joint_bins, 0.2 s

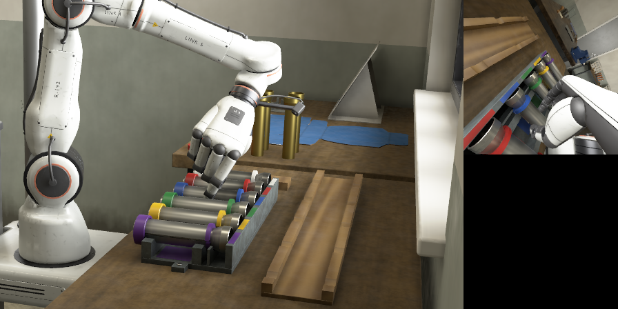R joints -22 -1 113 -65 121 66, 390 47 55, -34 7 -94, 1 -100 -8, 19, tips 22 38 176, 21 93 178, 9 64 89, -14 61 79, -31 59 72. Torso joints 342. Camera 750 -1450 495, -20 95 -23, 97 22 5

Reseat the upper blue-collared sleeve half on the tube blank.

128 128 128 128 128 128 8 128 128 128 128 128 128 128 128 128 128 128 128 128 128 128 128
